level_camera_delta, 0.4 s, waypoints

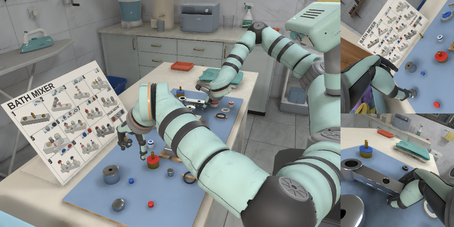R 145 564 1042, -39 90 18, 40 -1 92, 18, tips 15 21 103, 13 66 105, 5 36 62. L -109 406 518, 0 100 0, 82 0 -58, 37, tips 13 -5 105, 12 -73 105, 5 -37 62. Base. Camera 587, -1 50 87, 100 3 0

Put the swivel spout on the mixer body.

R499482501498500497521t497481501i498508500m500501501 L499501501500500500501t500500500i500501500m500500500 B500500500
